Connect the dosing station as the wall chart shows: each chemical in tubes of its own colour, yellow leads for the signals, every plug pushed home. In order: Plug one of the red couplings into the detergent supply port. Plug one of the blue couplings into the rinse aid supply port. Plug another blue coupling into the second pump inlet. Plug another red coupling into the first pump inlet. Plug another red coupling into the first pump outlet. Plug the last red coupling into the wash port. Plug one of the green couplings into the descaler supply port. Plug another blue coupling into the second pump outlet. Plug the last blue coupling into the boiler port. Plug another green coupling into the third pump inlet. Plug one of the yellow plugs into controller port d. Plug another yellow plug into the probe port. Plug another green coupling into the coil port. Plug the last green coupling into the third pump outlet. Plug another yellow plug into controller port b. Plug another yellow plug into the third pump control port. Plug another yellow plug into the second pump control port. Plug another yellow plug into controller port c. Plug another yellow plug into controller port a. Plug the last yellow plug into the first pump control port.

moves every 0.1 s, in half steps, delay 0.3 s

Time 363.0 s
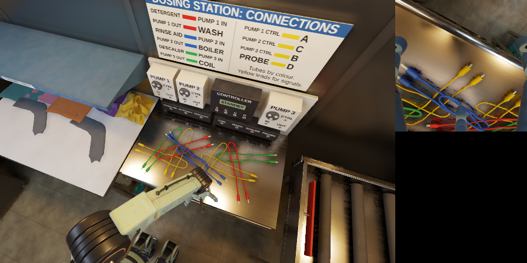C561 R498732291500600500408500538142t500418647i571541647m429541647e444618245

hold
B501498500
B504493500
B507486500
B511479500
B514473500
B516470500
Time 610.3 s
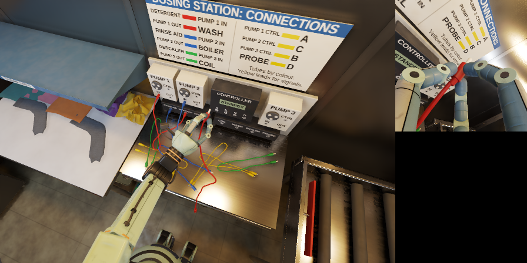C561 R503641340561487578566454441013t500485646i511505645m486508646e451603218

R457556557489488509500
R455558558489488509500
R453556556489488509500t500504499i498499499m505496497
R451556556487488511500t500503499i499500500m504496498
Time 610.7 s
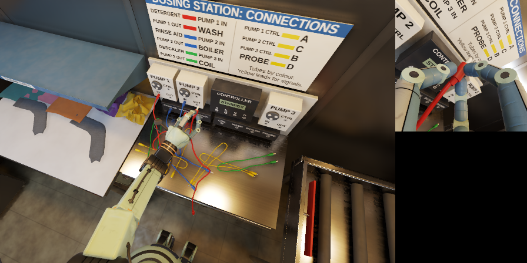C561 R493654352554496584574454450013t500485646i511506645m486508646e452605229

R453556558485488513500i498499500
R455556558483488513500t500504498m505495497
R457556559481488512500i497498499m506494497
R455554558479490512500t500505498i496498498m507494496
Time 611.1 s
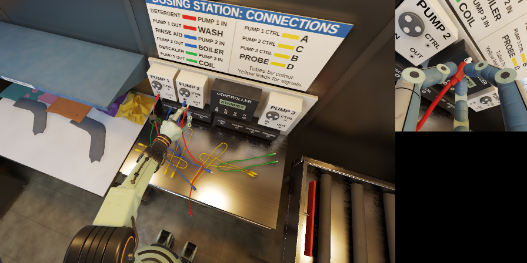C561 R482667365547508588581456461013t500485646i511506644m486508646e452608241

R455554558479490512500
R455552558479490514500
R455550560477490514500
R457550559477490512500m507493496
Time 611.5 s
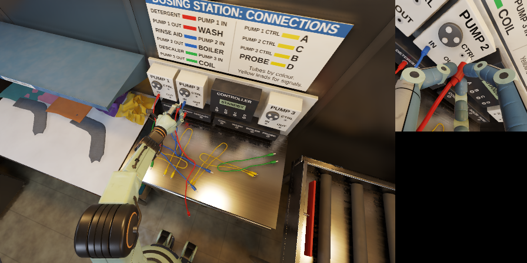C561 R472680378538524589588460473012t500485646i510506645m486508646e451613252

R461552555477492512500
R468546549479494508500
R474538542483496507500
R481532535486496503500i500499500m506494497
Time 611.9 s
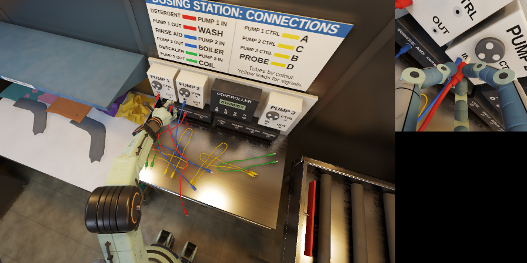C561 R462692391529542586593465486011t500485646i509505644m486508646e449619264

R483528531486496501500t500504498i502500500m504495497
R486524527488498501500
R490522523490498501500i501501500
R492518517492498499500
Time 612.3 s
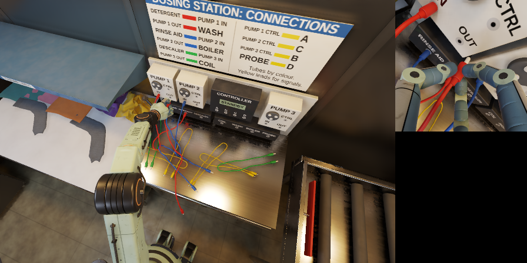C561 R456701401524555580595468493011t500485646i509505644m486508646e448627273

R495512512494500499500t500502499i500501501m504496498
R497506506m503496498
hold
hold
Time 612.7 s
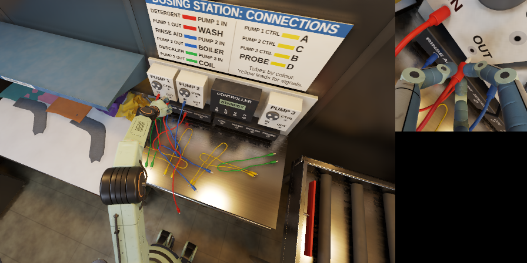C561 R454706406523561576595468498012t500485646i511506644m486508646e446633279

Rt500503499i499499499m504496498
Rt500504499i498498499m505495498
hold
Ri498499499
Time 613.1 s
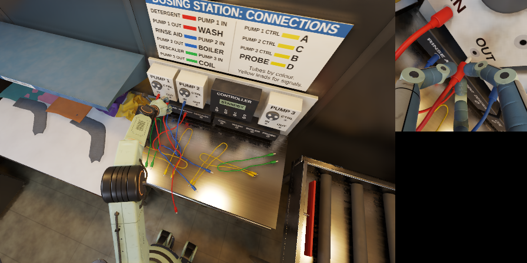C561 R453707407523562575595468498013t500485646i511506645m486508646e446634280

Rm505495497
hold
hold
hold
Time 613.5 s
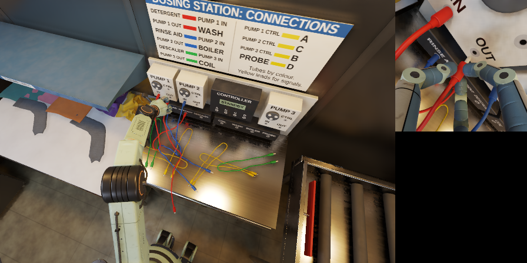C561 R453707407523562575595468498012t500485646i510505645m486508647e446634280

hold
hold
hold
R499500506498502500500
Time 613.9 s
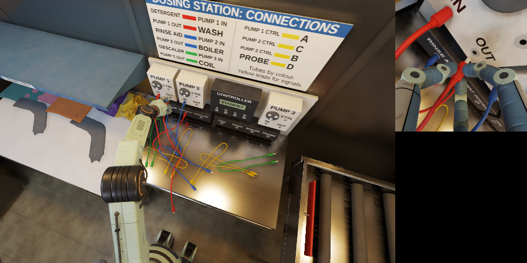C561 R453707407523562575595468498012t500485646i510505644m486508647e446634280

R501500510498506500500
R501498512498508500500
R501498510498506500500
R501498506i500500501
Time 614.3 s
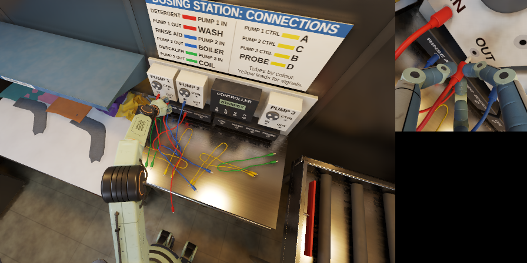C561 R454707407523563574595468497012t500485646i510505644m486508647e446634281

R500500502500502500500
hold
hold
hold
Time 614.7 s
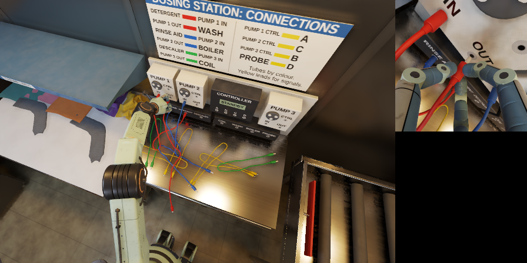C561 R454707409526564573594468494012t500485646i510505644m486508647e445636282

hold
hold
hold
hold
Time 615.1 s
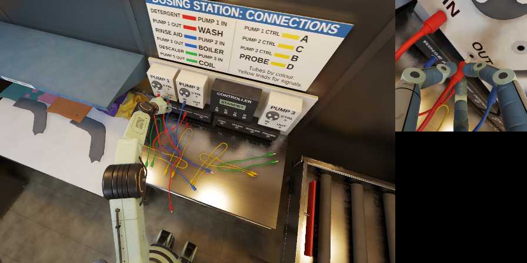C561 R454707409527564572594468493012t500485646i510505645m486508647e445636283

Ri499500499
hold
hold
hold
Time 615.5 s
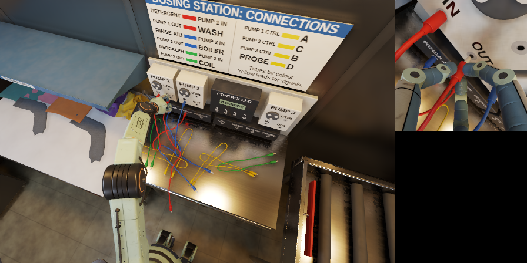C561 R454707409527563572594468493012t500485646i510505645m486508647e445636283

hold
hold
hold
hold
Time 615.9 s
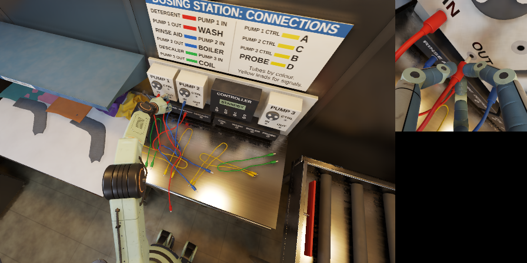C561 R454707409527563572594468493012t500485646i510505645m486508647e445636283

R502498502502500500500
R502498504
R502500504502502500500
R503502506
R503502508
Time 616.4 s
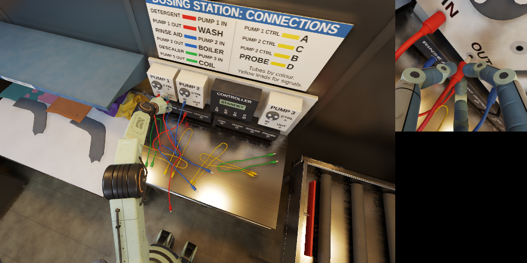C561 R454706409527563573594468493012t500485646i510505645m486508647e445636283

R503500508
R503500508
R505500508
R503500506t499505498i499499499m505495497
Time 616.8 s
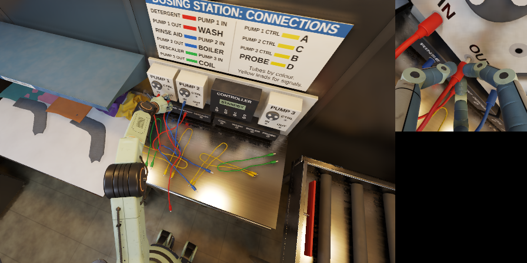C561 R455707411527562573594468492012t500485646i510505645m486508647e445638284

Rt499506497i498498499m506495496
Rt499506497m507494496
Rt499506497i498498499
R502502504t499506497
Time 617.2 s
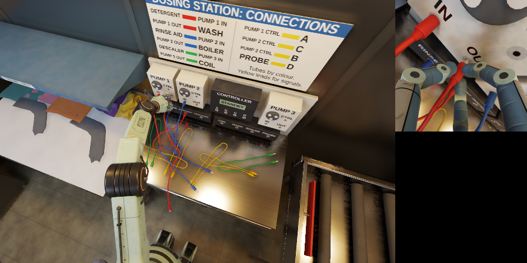C561 R455707412527563573594468492012t500485646i509505644m485507646e445639284

hold
hold
hold
hold
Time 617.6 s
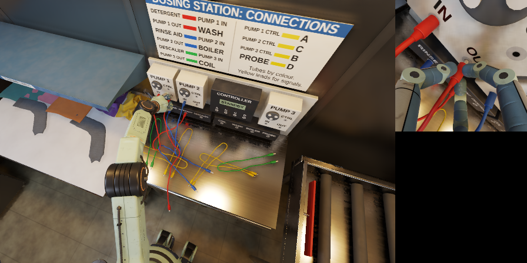C561 R455707412527562573594468492012t500485646i509505644m485507646e445639284

hold
R502500504
R501500506
hold
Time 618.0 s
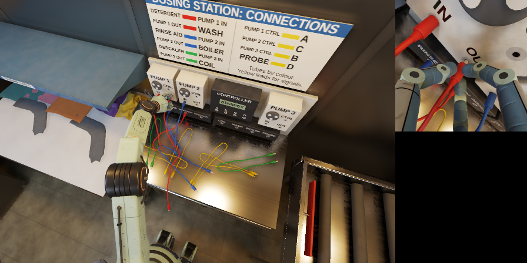C561 R455707412527562573594468492012t500485646i509505644m485507646e445639284

R502502504
hold
hold
hold
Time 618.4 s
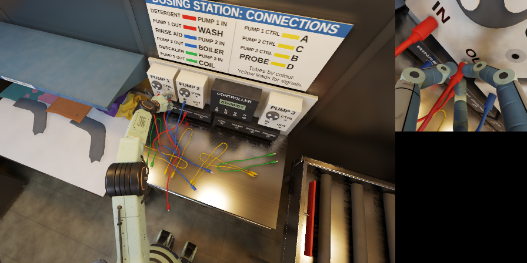C561 R455706413527562573594468492012t500485646i509505644m485507646e445639285

R502500502502500498500t499504498i499498499m506496497
Rt500501499i500499499m502499499
R500502502504500498500t500499500i501501500m499501500
R500502502506500499500t500497500i503502500m497502500
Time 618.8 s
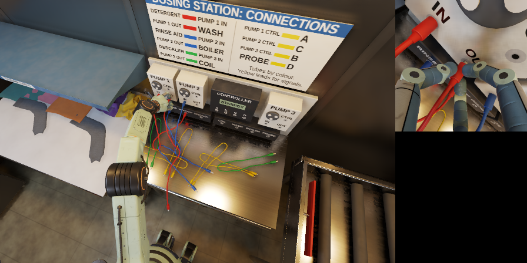C561 R455706413528562573594468492012t500485646i509505644m485507646e445639285

R500502500508500497500t500496500i504503501m497501500
R500502498508500497500t500497500m498501500
R498500498508498497500i504503501
R498502498508498497500t500499501i504503502m500501500
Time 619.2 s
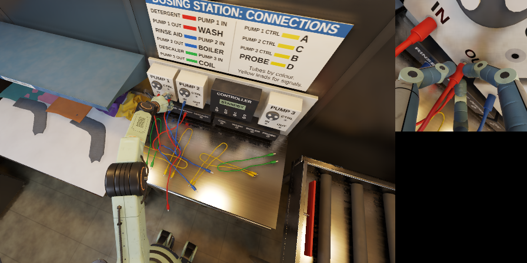C561 R456707413528559576594467491016t500483646i511505644m483509646e445639285

R500502498508500497500i504503502m500501500
R500502500510500497500t500499500
R498502500510500497500t500499500i502501501
R498504498508500497500
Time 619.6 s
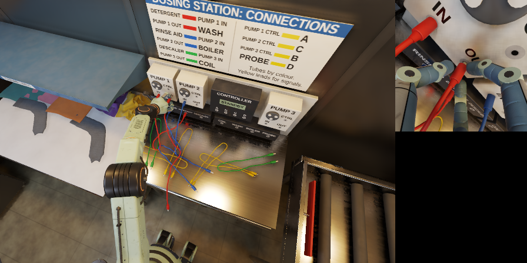C561 R455707413529553579593465489023t500480646i515509645m482509647e445638284

R498504498508500497500
R500504498508500497500
R500504498508500497500
R500504500510500497500
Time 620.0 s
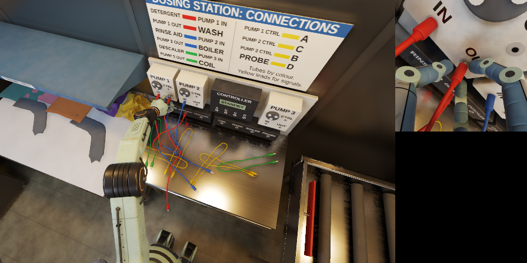C561 R455707412530547583592464487025t500479647i518510647m482510647e445638284

R500504500510500497500
R500504498508500497500
R500504498506500499500
R500502500506500499500
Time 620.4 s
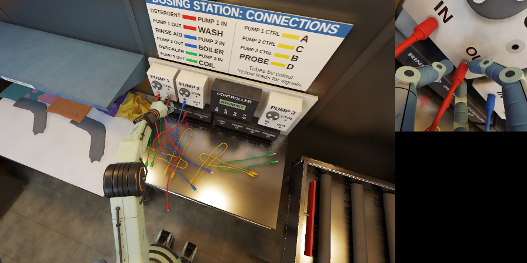C561 R455708412531540586591462484025t500479647i518510647m482510647e444638284

R500502500506500499500
hold
hold
R500500500
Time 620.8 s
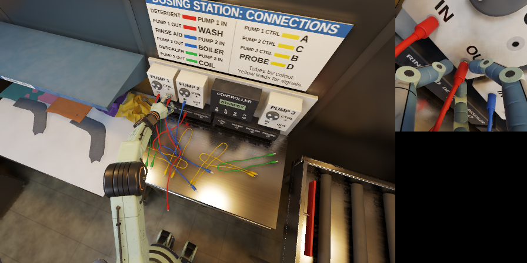C561 R455708412532535588591462482025t500479647i518510647m482510647e444639284

hold
hold
R500500498
R500500496
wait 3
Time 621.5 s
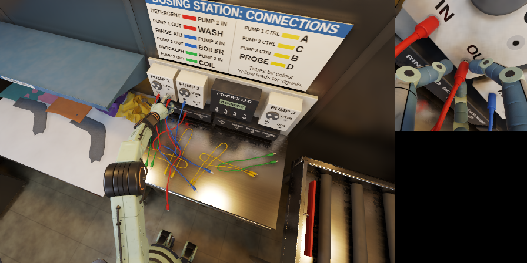C561 R455708412532534588591462482025t500479647i518510647m482510647e444639285

Rt500505500i496498500m504498500
hold
Rt500505500i495497500m504498500
Rt500505500i495497500m505498500
Rt500505500i495497500m505498500
Rt500501500i499500500m505497500
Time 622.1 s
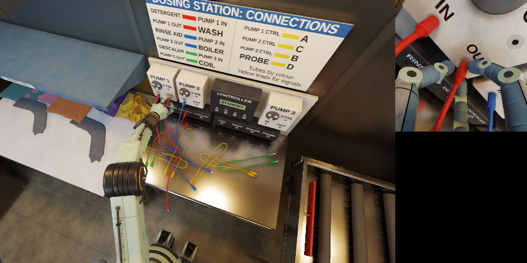C561 R455708412532534588591462482019t500483647i515509647m484509647e444639284

Rt500506497i491495495m508495496
Rt500518489i476486483m522487484
Rt500524485i471483477m528484477
Rt500522486i472484478
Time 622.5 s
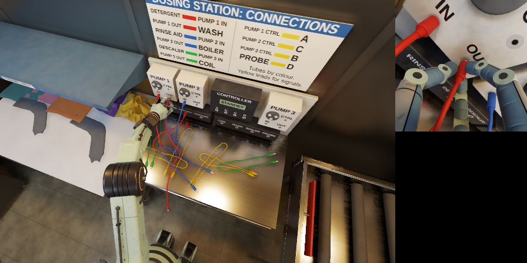C561 R455708411532534588591462482013t500486647i513508648m488507648e444639284

Ri473484479m526485479
R500502500t500524485i470483476m529483476
Rt500526482i467481471m532481471
R502502504t500529480i464479467m534480467
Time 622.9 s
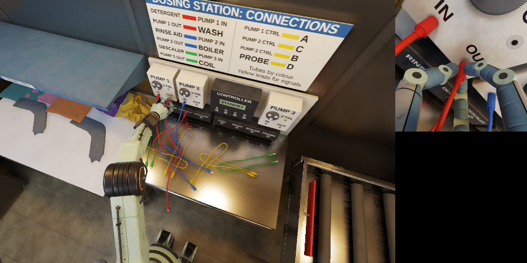C561 R455708412532534588591462482009t500488646i511506646m489507646e444639284

R503502508
R505504512
R505504514
R507504515
R507504517
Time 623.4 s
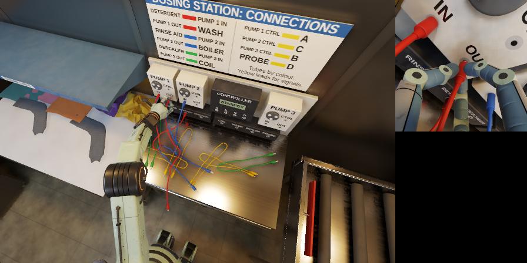C561 R455708412532534589591462482008t500488645i511506646m489506646e444639285

R506504519
R507504517
hold
hold
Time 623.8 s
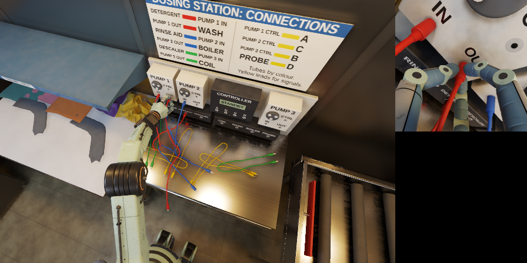C561 R456708413532534588591462482008t500488645i511506646m489506646e444640285

hold
R505506508t500524484i470482475m530483475
R504506502t500519489i476486483m524487483
R502506500t500513493i483490489m517491489
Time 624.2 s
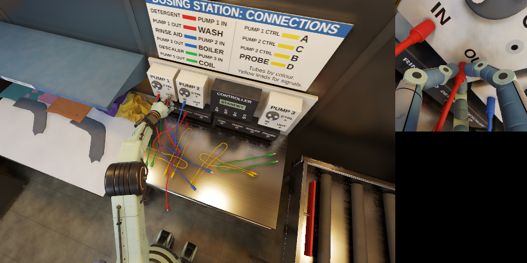C561 R456708414532534588591462482008t500488645i510506645m489506646e444640286

R500504498t500510495i486492492m513492492
R500504496t500508496i488494494m510494494
R500502496t500507497i490495495m508494495
Rt500506498i491496496m506495497
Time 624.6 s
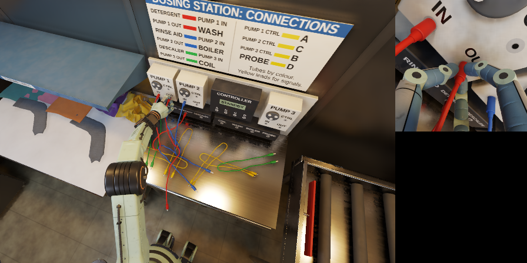C561 R456708413532534589591462482010t500487646i511506646m489507646e444640285

Rt500505498i492496496m505496497
Ri493497497m505496497
Rt500505498m504496497
R500500496500500500500t500503498i495498498m503497498
R499496494t500501499i498499499m501499499
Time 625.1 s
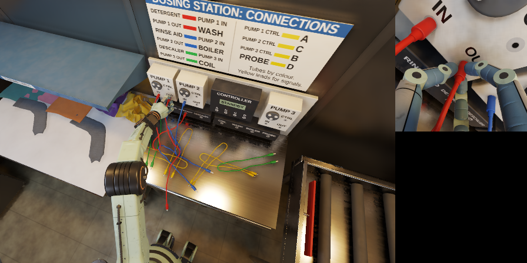C561 R456708413532534588591462482011t500486647i512507646m488507646e444640285

R497488490t500499500i501500500m499501500
R495478484500498500500t500497500i503502500m498502500
R494468477t500496500i505503500m496502500
R493460463t500494499i506504500m495503499
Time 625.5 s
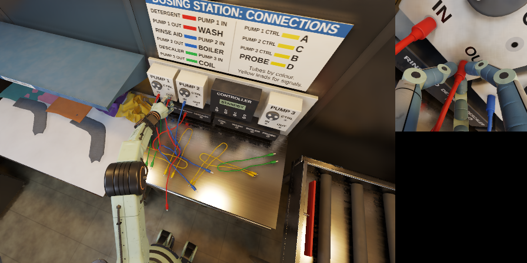C561 R456708413532534588591462482013t500485647i512507647m487507647e444639285

R492456451500500504500m496502500
R492462451501506516500t500498500
R494472457502514526500
R493476459503516532500
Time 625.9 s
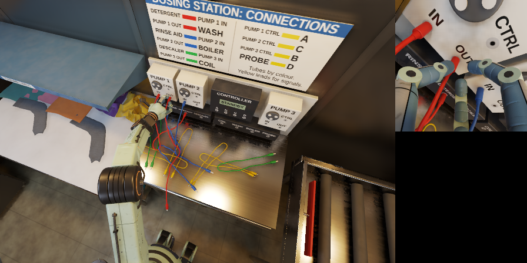C561 R454700406531534589591462483024t500480646i517510646m483510646e444633279

R494478457503516532500
R494480455503516532500
R492482453503518532500
R492484451503518530500
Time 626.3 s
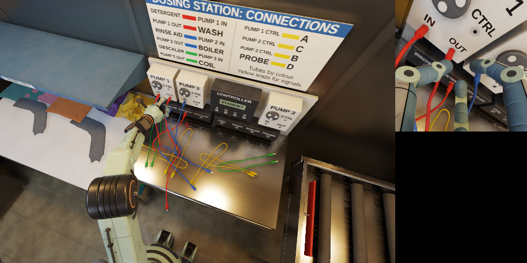C561 R452694396532538587595482474027t500479647i519511647m482511647e445624270

R492486447503518530500
R493488445501518532500
R491488445501518532500
R491490443501518530500
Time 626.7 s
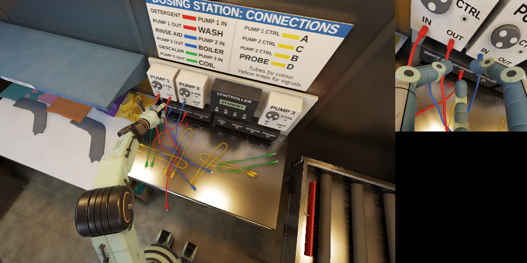C561 R451690385533543584592505461027t500479647i519511647m482511647e445618261

R493494443501518530500
R495496441501518532500
R495498441501518532500
R495500441499520530500
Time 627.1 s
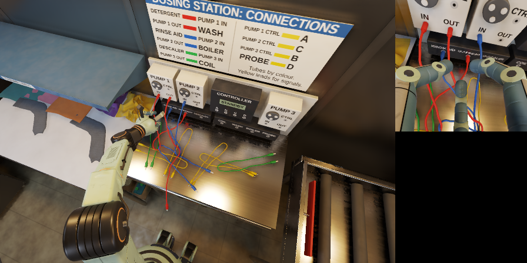C561 R449688373533549581582527450027t500479647i519511647m482511647e445612251

R495502441499520530500
R495504441499520530500
R497504440499520530500
R497508440500522528500
